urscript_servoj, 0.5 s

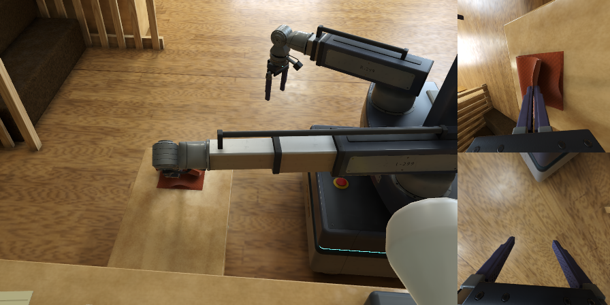R joints 28 6 6 0 -90 12, 414 -363 304, 0 0 -100, 64 77 1, 80. L joints 6 122 134 36 -92 -5, 710 102 350, 3 -59 -81, 1 81 -59, 2. Torso joints 53. Camera 508 859 1186, 5 -70 -71, -100 -8 0
servoj([0.4900, 0.006, 0.006, 0.0050, -1.5675, 0.2096]) # right
rq_move(0) # right
servoj([0.1102, 0.122, 0.134, 0.6296, -1.6030, -0.0950]) # left
rq_move(248) # left
set_torso([0.053])

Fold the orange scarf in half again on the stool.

servoj([0.1259, 0.120, 0.131, 0.5661, -1.6076, -0.1111]) # left
rq_move(255) # left
